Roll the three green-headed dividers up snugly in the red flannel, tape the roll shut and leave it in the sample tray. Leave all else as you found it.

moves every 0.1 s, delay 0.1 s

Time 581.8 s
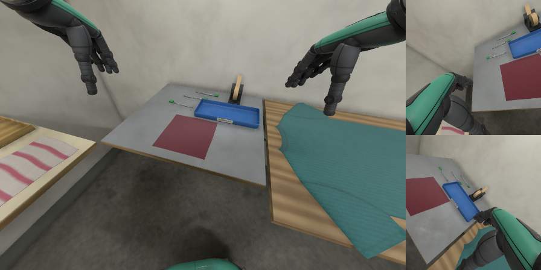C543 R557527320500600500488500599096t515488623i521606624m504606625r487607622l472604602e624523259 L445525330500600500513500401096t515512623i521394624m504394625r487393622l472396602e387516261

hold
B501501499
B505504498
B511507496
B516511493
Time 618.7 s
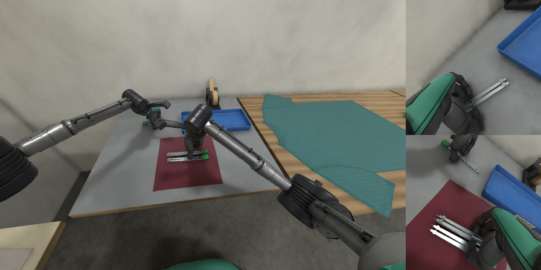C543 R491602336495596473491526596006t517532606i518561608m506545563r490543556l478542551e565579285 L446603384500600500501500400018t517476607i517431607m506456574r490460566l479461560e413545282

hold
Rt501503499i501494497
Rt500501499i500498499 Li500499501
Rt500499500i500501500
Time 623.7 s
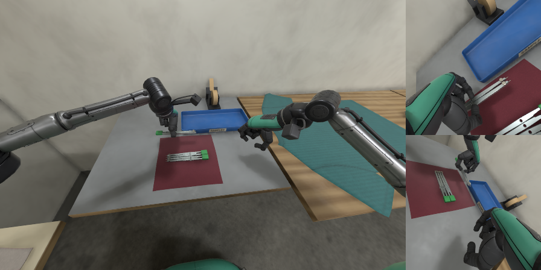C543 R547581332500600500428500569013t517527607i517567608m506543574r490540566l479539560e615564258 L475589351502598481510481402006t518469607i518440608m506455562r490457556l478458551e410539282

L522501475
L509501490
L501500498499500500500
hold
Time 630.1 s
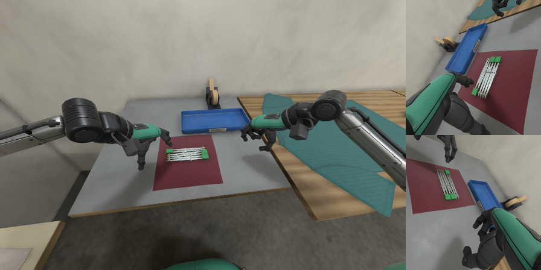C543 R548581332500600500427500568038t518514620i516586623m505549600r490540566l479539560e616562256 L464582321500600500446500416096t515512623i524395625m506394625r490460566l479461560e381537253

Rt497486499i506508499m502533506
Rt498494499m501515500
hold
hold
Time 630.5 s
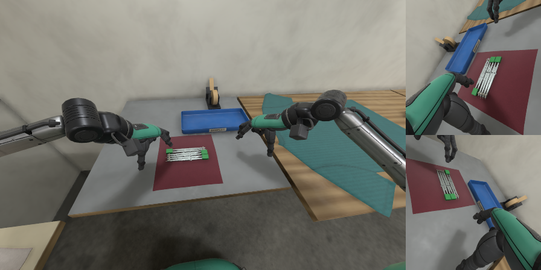C543 R548581332500600500427500568096t515488623i523606624m506603625r490540566l479539560e616562256 L464582321500600500446500416096t515512623i524395625m506394625r490460566l479461560e381537253

R493501496500495500500t500502501i500498501m500497500 L501501496500505500500t500494502i500503501m500502500
R486503491500490500500t500507501i500493501m500491500 L503502492500510500500t500488502i500508501m500508500
R483504488500488500500t500512501i500489501m500488500 L503503491500512500500t500485501i500512501m500512500
R483504488500488500500t500513501i500488500m500488500 L503503491500513500500i500508499m500512500
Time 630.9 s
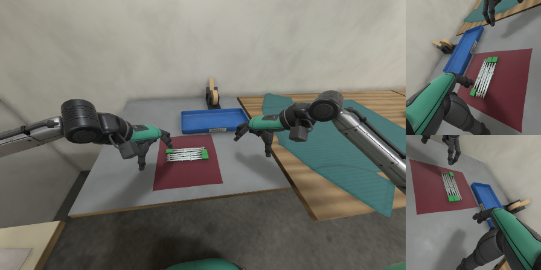C543 R545581330500600500423500563096t515490623i524602625m506601625r490540566l479539560e616563257 L465582320500600500440500420093t515506625i524400626m506397625r490460566l479461560e381537252

R483503488500488500500i500489500m500488500 L503503491499512500500t500492499i500504498m500512500
R483503488500488500500i500489500m500488500 L503503491499512500500t500490500i500506499m500512500
R483504488500488500500t500504498i500488500m500488500 L503503491500512500500t500487500i500511500m500512500
R483504488500488500500t500509499i500490500m500495500 L503503491500512499500t500495500i500512500m500510500
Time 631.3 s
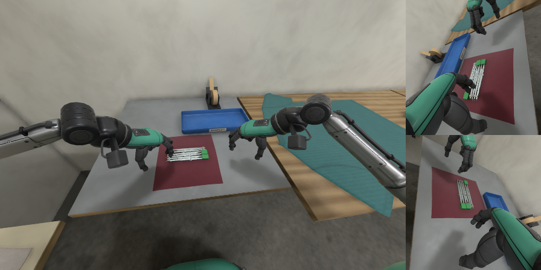C543 R538583325500600500413500549068t515503625i524587626m506585625r490540566l479539560e614565259 L466584316499600500427499432065t515492624i523410625m506413625r490460566l479461560e380537251

R483504488500488500500t500511500i500495500m500495500 L503503491500512499500t500497500i500505500m500505500
R483503488500488500500t500501500i500499500m500498500 L503503491500512500500t500498500i500505500m500503500
R483503489500488501500t500504500i500496499m500494499r500501499l500500499 L503503491500512500500e500498500
R483503489500488501500t500504500i500499500m500499500r500501500l500499500 L503502491499512500500t500498500m500503500
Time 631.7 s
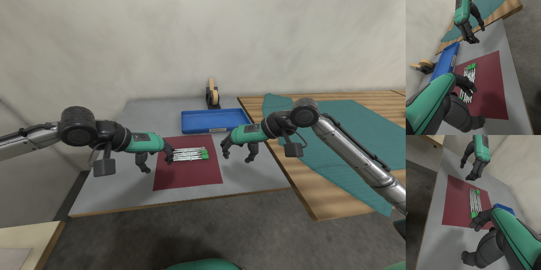C543 R531585320501600500406501533050t515512624i524578626m506577625r490540566l479539560e611568262 L467585313500600500416500446048t515485625i523421626m506422625r490460566l479461560e380538250

R483504488500488500500 L503502491500512500500m500501500
R483504488500488500500i500499500m501500500 L504503490500512500500
R483503488500488500500t500507499i500496499m500496499r500500498l500501498 L503503490500512500500
R484504488500488500500t500501500i500501500m500501500r500499500l500501500 L503503491499512500500
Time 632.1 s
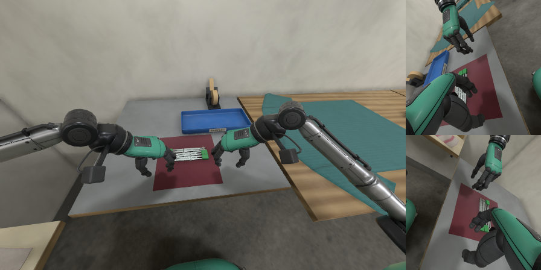C543 R523587315500600500401500514044t515516624i524575625m507575625r490541566l479539560e606571266 L469587308500600500407500463044t515483625i523424626m506424625r490460566l479461560e380538250

R484504489500488500500i500502500 L503503491499512500500
R483504489500488500500r500500501 L503503491500512500500
R483503488500488500500 L503502491500512500500
R484503489500489500500 L503502492500511500500
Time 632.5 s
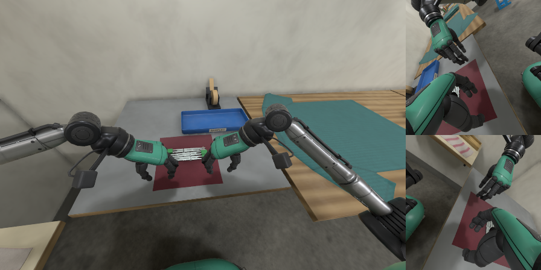C543 R517588311500600500400500498044t515517624i524576625m506576625r490540566l479539559e602573269 L470588305499600500402499478044t515483625i523424626m506424625r490460566l479461560e381539251

R490502493 L502501495500507499500
R497500497500498500500 L501501498
hold
hold
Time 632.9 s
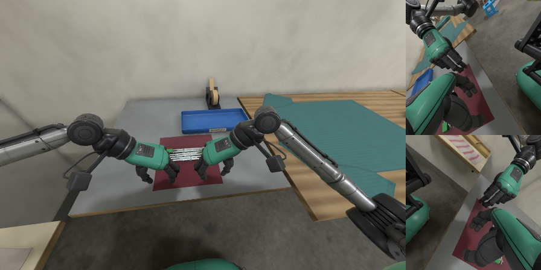C543 R512589308501600501401501488044t515517624i524576625m506577625r490540566l479539560e599574271 L471589303500600500401500488044t515483625i523424626m506424625r490460566l479461560e381540251

R498515501 L503515501
R496529501 L505528501
R497528500 L505528501
R499517500 L502517501e502502502
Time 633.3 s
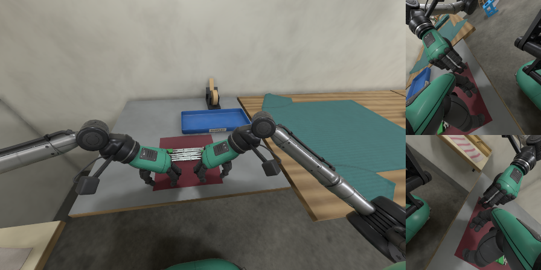C543 R511597308501600500401501488044t515517624i524576625m506577625r490540566l479539560e599576268 L472596303500600500401500488044t515483625i523424626m506424625r490460566l479461560e382543253

R500507500 L500508499
L499503499
R500501500 Lm501499500
Rt501500500 Lt500499500
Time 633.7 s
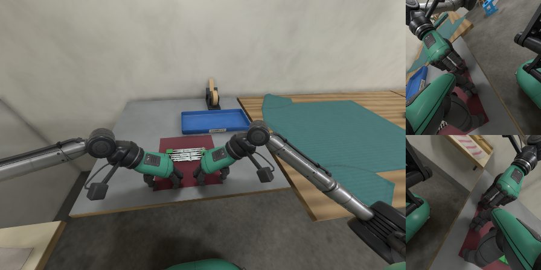C543 R511600308501600501401501488044t514517624i524576625m506577625r490540566l479539560e599577268 L472599304500600500401500488044t515483624i523424626m506424625r490460566l479461560e383543253

hold
R500501500 L500502499
L500501499
Li501500500
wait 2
R499501500t500505500i500496500m500495500 L500501500t500495500i500506500m500505500
R498501501 L502501501
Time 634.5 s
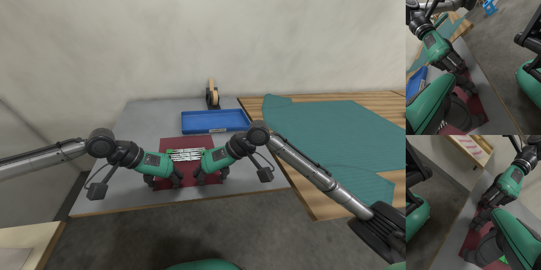C543 R511600308501600501401501488044t515517624i524576625m506577625r490540566l479539560e599577268 L472599304500600500401500488044t515483624i524424625m507424625r490460566l479461560e383543253

R497501501i500496500m500495500 L503501501t500495500i500506500m499505500
R497501501t500504500i500496500m500495500 L503501502t500495500i500506500m500505500
R496501501t500504500i500496500m500495500 L503501502t500495500i500506500m500505500
R496501501t500505500i500496500m500495500 L503501502t500494500i500506500m500505500
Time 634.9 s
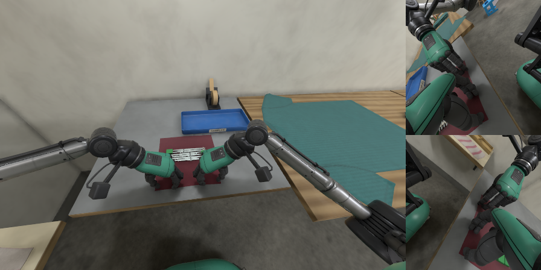C543 R510600309501600501401501488036t515520624i524571625m506571625r490540566l479539560e598577269 L473599304500600500401500488035t515480625i524430626m506430625r490460566l479461560e383543254

R497502501t500505500i500496500m500495500 L503501502500500500500t500494500i499506500m500505500
R497501501t500505500i500496500m500495500 L503501502t500493500i499506500m500505500
R496501501t500506500i500496500m500495500 L503501502t500493499i500506499m500505500
R496501501t500506500i500496500m500495500 L503501502t500492499i500506499m500505500
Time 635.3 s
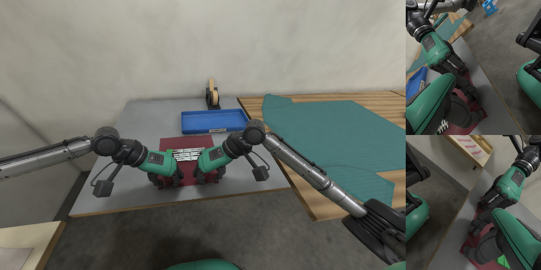C543 R509600309501600501401501488025t515524625i524565625m506563625r490540566l479539560e596577270 L475598305500600500401500488021t515475625i523439626m507437625r490460566l479461560e384544256

R496501501t500506500i500496500m500495500 L503500502i500505500m500505500
R496501501t500506499i500496500m500495500 L503500502t500495500i500504500m500505500
R497501501t500507499i500496500m500495500 L503501502t500495500i500504500m500505500
R497501500t500506500i500496500m500495500 L503501502t500495500i500505500m500505500
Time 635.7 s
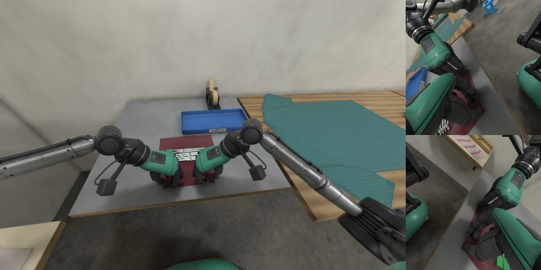C543 R507599309501600501401501488013t515531624i524560625m506557625r490540566l479539560e595578270 L476598305500600500401500488008t515468624i524445625m506444625r490460566l479461560e385544257

R496501501i500496500m500495500 L503501501t500494500i500505500m500505500
R496501501t500504500i500496500m500495500 L504501501t499494500i500505500m500505500
Rt500506500i500496500m500494500 L503501502t500493500i500505499m500505500
Rt500506500i500495500m500495500 Lt500492499m500504500
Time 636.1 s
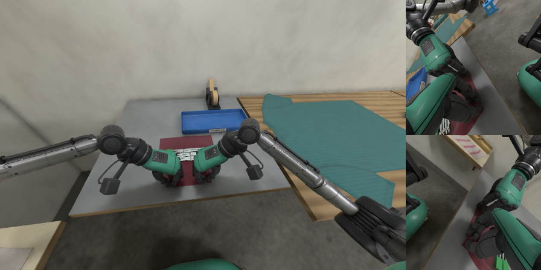C543 R506599310501600501401501488004t515535625i524556625m506551626r490540566l479539560e594578271 L477598306500600500401500488000t515464625i524450626m507449626r490460566l479461560e386544258

Rt500506500i500495500 Lt500491499
Rt500509499i500495500 Lt499492498
Rt500504499i500495499 L500501500t500488496i498505498m499505497r500500499l500500499
Rt500511497i499497499m499495498r500500499 Lt501482494i497507497m499508496r500500497l501500497
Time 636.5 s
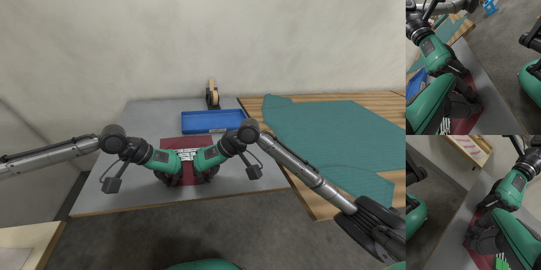C543 R506599310501600501401501488000t515537626i524550626m507549627r490540566l479539560e594578271 L477598306500600500401500488000t516463626i525451625m507451626r490460566l479461560e386544258

Rt501516495i498495498m499493496r500500497l500500498 Lt501479492i496509496m498509495
Rt501521493i497494497m499491495l501500497 Lr500500497l501500497
Rr500500497 Lt501480493r500500497
R500501501499500500500r500500497l501501498 L500500501499500500500r500500497l500500498
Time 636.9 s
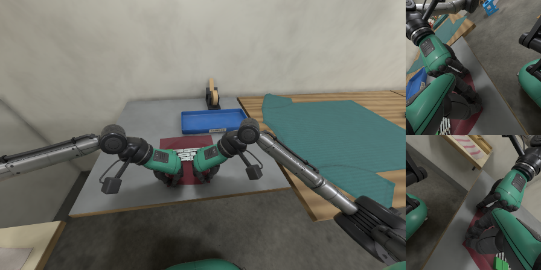C543 R506599310500600501401501488000t515538626i524550625m507549626r490540564l479540558e594578271 L478598306500600500401500488000t515462626i524451625m505452626r490460563l479461557e386544258

R499496505496500500500r500500497l500500498 L499495505497500500500r500500497l500500498
R499490509494500500500r500500497l500500498 L499489509494500499500l500499498
R499485512493500500500r500500497l500500498 L499485511493500499500r500499497l500499498
R499485511493500500500l500501498 L499486510493499499500l500499498
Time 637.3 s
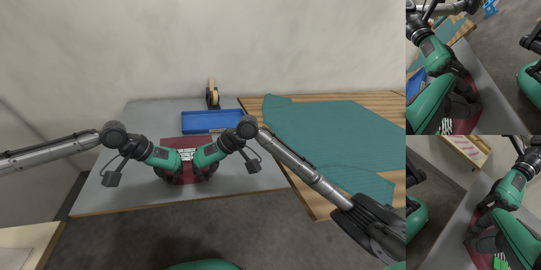C543 R505597311500600496401500488000t516538626i523550625m508549627r490540560l479540555e592578273 L477596308500600496401500488000t515462626i524451625m504452626r490460559l479460554e387544260

R499491507495500500500r500501498l500501498 L499490506l500499498
Rl500501498 Lr499499499
R500499500r499501498l500501498 L500499500l500499499
Lr500498499
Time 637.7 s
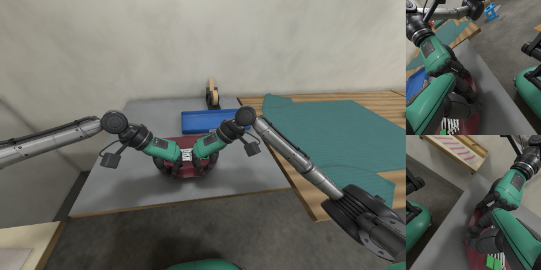C543 R505594314500599489401499488000t516538626i523550625m508549627r491541558l478541552e589576277 L477592310501599490401500488000t515462626i524451625m504452626r490459557l478459552e388543262

R500499501499500499500r500501499 L500499502498500500500
R499494508493500499500r500502499 L499494509492500499500
R498488516486500498500 L498488516486500498500
R497486522482500498500 L497486521483500498500r499499500
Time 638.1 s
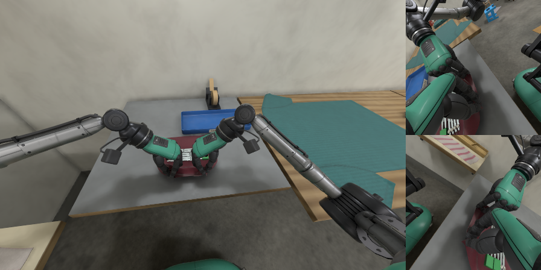C543 R505592316501598483401499488000t516538626i523550625m508549627r490543556l478542551e585575282 L477590312502598483401500487000t515462626i524451625m504452626r490457556l478458551e391543266

R497488523482499497500 L497488522482500498500
R497491523482499497500 L498492523482500498500
R497495524482500498500 L498495524482500498500
R497500526483500498500e473481521 L497500526482501498500
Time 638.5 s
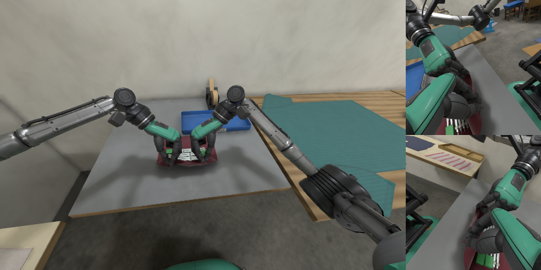C543 R504587323505592460401500488000t516538626i523550625m508549627r490543556l478542551e576571289 L476586319505592461401500487000t515462626i524451625m504452626r490457556l478458551e399544273

R496505527484500497500e473476521 L497505527483500498500
R497509527486500498500e470476519 L497510526486500499500
R497513524489500498500e467477515 L497513523489500500500
R497514520493500499500e469478512 L497513519492500500500
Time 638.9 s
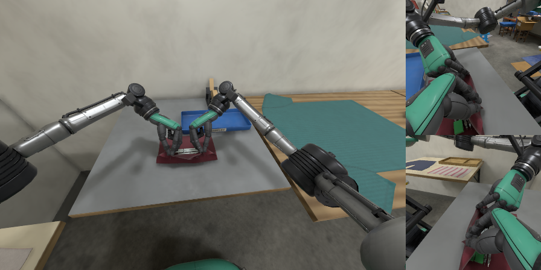C543 R503589334507578438401499488000t516538626i523550625m508549627r490543556l478542551e561559299 L475587331508578438401500488000t515462626i524451625m504452626r490457556l478458551e418546284

R498513516496500499500e472477510 L498513516496500500500
R498512513e473479507 L498513513499500500500
R499510511 L499511510
R500507506 L499506505500500501500
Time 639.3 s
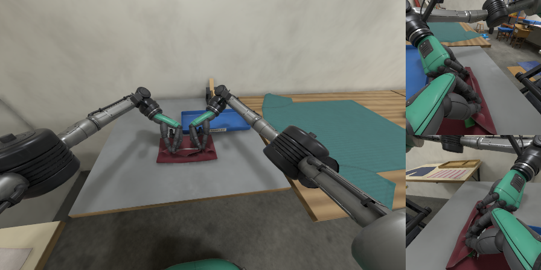C543 R502594341508574433401499488000t516538626i523550625m508549627r490543556l478542551e549550302 L474593337509574434401501488000t515462626i524451625m504452626r490457556l478458551e432546289

hold
hold
hold
hold
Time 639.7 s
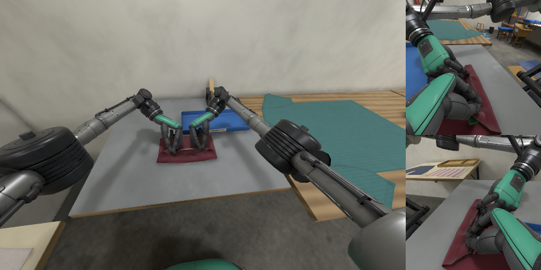C543 R502595342508574433401499488000t516538626i523550625m508549627r490543556l478542551e547549302 L474594338508574433401500488000t515462626i524451625m504452626r490457556l478458551e434546289

R501500500t500519493m497491495 L499500500i497508497
R502500501t500510496i500501500m498499497r500499502l500499501 L498500500t501490496i500501499m502499498r500501502l500501501
R503500501t499492499i501516502m500515500r500498506l500499503 L497500501501500500500t500508499i501484502m502484500r500501503l501501503
R503499501502500500500t499480499i501522500m500527500l501497506 L496500501502500500500t500520499i502474501m502477500r500502508l501503506
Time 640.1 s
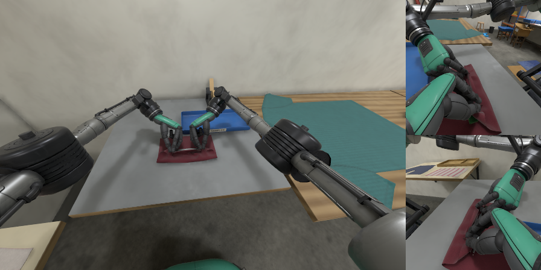C543 R502595342508574433401499488000t516540625i523552626m507551626r490542557l478541552e547549302 L473594338508574434401500488000t515461625i524451625m505450625r490457557l478459552e434546289

R503499502503500500500t499476500i500519500m499524500r500499507l501498507 L496499502503500500500t500522500i501476499m501478500r500502507l501502507
R503499503504500501500t500485500i500513499m498513499 L496499502504500500500i499486498m500485500
R503500503505500501500m499503499r500499503 L497499502505500501500m500493500r500500502
R503500503506500501500 L496500503506500501500r500500502
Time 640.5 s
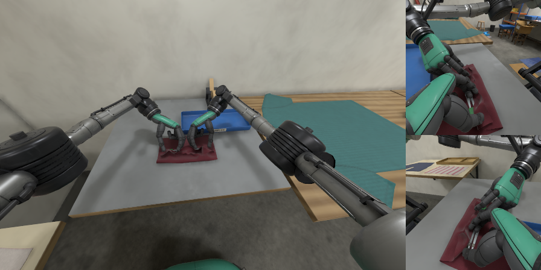C543 R503595343507577437401499488043t515518625i524575626m506576626r490541565l479539559e550550302 L471594339508578437401500488042t515482624i524425625m506425625r490460565l479461559e432546289

R503499505507500501500r500500501 L496500504508500501500
R504499506509501501500 L495499505509500501500
R503500506511501501500 L495499506511500501500
R503499507512500502500 L495499506512500501500
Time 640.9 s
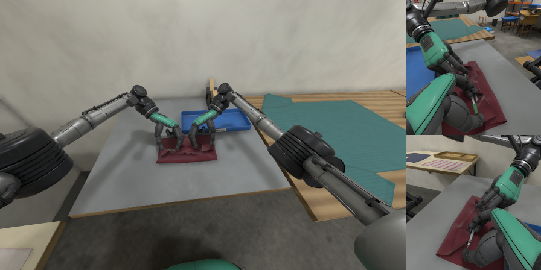C543 R505595346506584446401500488045t515517625i524576625m506576625r490540566l479539559e556553301 L470594341506584446401500488044t515483624i524424625m506424625r490460566l479461559e426545287

R503496507513500502500 L495497506513500501500e478493493
R503493507514500502500 L495493506514500501500
R504486506516500502500 L496486505516500502500
R503482504516500502500 L496482504516500502500
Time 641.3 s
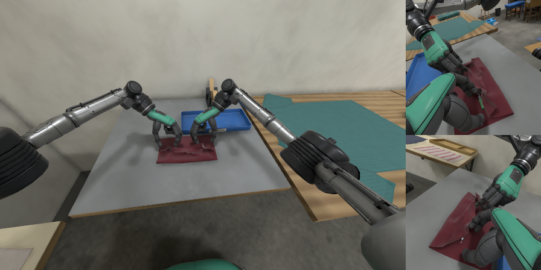C543 R506594350504593464401500488045t515517625i524576625m506576625r490540566l479539559e564556300 L468593345504593464401500488044t515483624i524424625m506424625r490460566l479461559e417543285

R502486502510500502500 L497486502511500501500
L499494500
hold
R500500500500500500500
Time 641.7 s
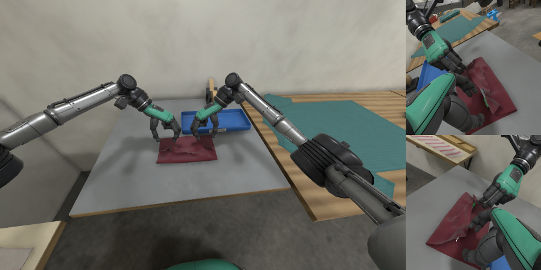C543 R507590351502597475401499488045t515517625i524576625m506576625r490540566l479539559e570556299 L467589346503597476401500488044t515483624i524424625m506424625r490460566l479461559e410541282

hold
hold
hold
R500500500
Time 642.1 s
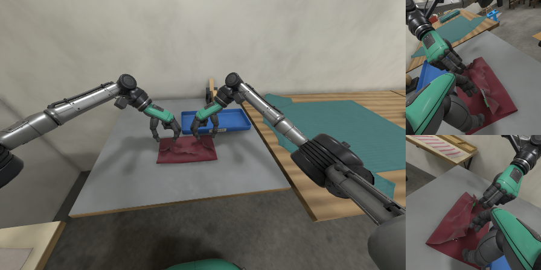C543 R507590351502597476401499488045t515517625i524576625m506576625r490540566l479539559e570557299 L467588346503597476401500488044t515483624i524424625m506424625r490460566l479461559e410541282

hold
hold
hold
R498496487502500500500t500503500i500497500m500498500 L506496489502500500500t500497500i500502500m500502500
R495494475504500501500t500509500i500492500m500492500e523509490 L511494477504500501500t500491500i500507500m500508500
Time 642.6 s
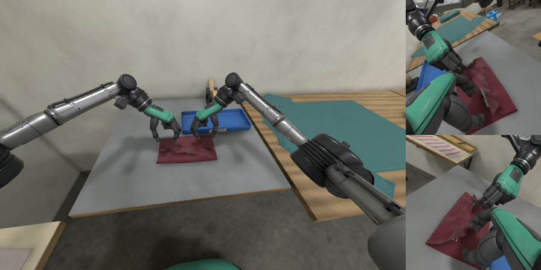C543 R506590351502597476401499488044t515517625i524576625m506576625r490540566l479539559e570557299 L467588346503597476401500488044t515483624i524424625m506424625r490460566l479461559e410541281

R494494468505500501500t500506500i500494500m500494500 L513493471506500501500t500491500i500509500m500509500
R494496467505500501500t500506499m500497500r500500499 L513495470505499500500t500495499i500502500m500502499r500500499
R494500468504500501500t500502500i500498500m500498500r499500500 L513500471504500500500t500499500i500501500m500501500r501500500e481499485
R495505470503500501500t500504500i500495500m500495500r500500501 L513505472503500500500t500497500i500504500m500504500r501500500e485499488
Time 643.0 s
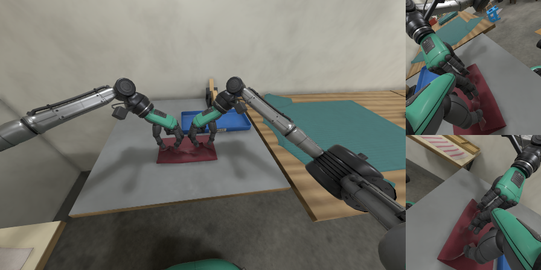C543 R504588338502599483401500488030t515525624i524570625m506570625r490540566l479539559e580561294 L472587334502599483401500488029t515474624i524430625m506431625r490460566l479461559e401541276

R496510477t500504500i500495500m500495500r500500501 L510510479i500504500m500504500r500501500
R496513486t500504499i500497499m500499499r501500500 L507513487t500499500i500502500m500500501r499500500
R497515497500500500500t500510498i499495499m500498499r500500497l500501498 L503515498500500500500t500495499i499502500m500501500r499500499
R497514505t499501500i500499500m500503501r500500499l500500501 L501514506t500499500i500502500m500498501r500499500
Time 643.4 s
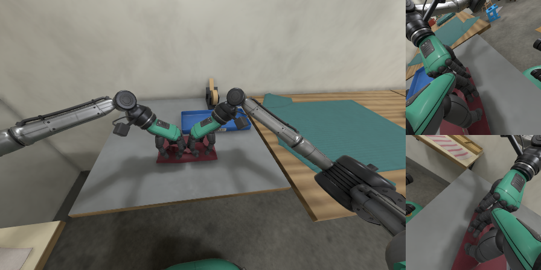C543 R503592330501599486401499488018t516529624i524564625m506561624r490540566l479539559e585565289 L475591327502599486401500487021t515472624i524434625m506438625r490460566l479461559e396541271

R499510513m500505502r500500501l500500501 L499510513t500497500m500499500
R500505517t500496501m501506502 L496505517t500501501m500497501
R503501520i500501500m501505501 L492502518m500496501
R505501520 L489501517r500501500
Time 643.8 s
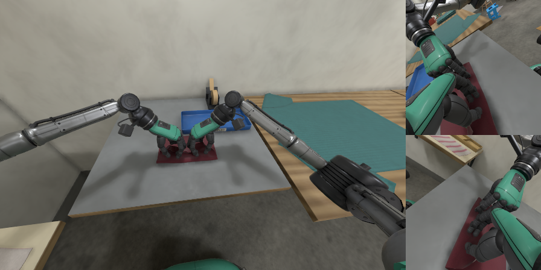C543 R502596336501599485401499488019t515530624i524564625m506565626r490540566l479539560e583565290 L474594332502599486401500488019t515470624i524436625m506437625r490459566l479461559e398543273

R509500520m500499500 L487500517m500499500
R510500519 L486500516
R512500520 L484501517
R512500522 L483500518e506496505
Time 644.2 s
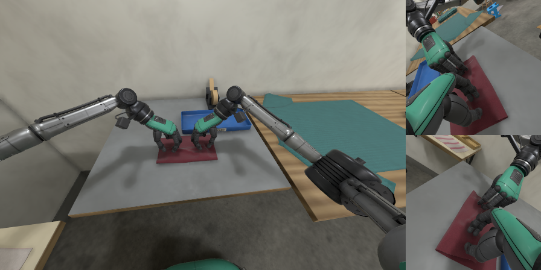C543 R507596345501599485401499488020t515529624i524564625m507565626r490540566l479539560e579563293 L468595340502599486401500488020t515471625i524436625m506435625r490460566l479461559e402544275

R509497523502500500500 L485497519502500500500
R506492522504500500500 L489492519504500500500
R501485519507500500500 L495486519507500501500
R495481518510500501500 L501481520509500502500
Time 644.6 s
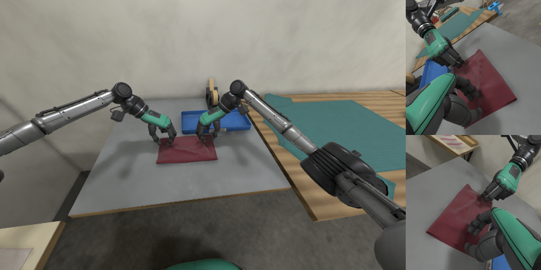C543 R510593354501600490401499488020t515529624i524564625m507565626r490540566l479539560e576559296 L463592348501600491401500488020t515471625i524436625m506435625r490460566l479461559e404542278

R488486520509500501500 L506485523508500501500
R485494522506500501500 L508494525506500501500
R489499516 L507500517
L503500507
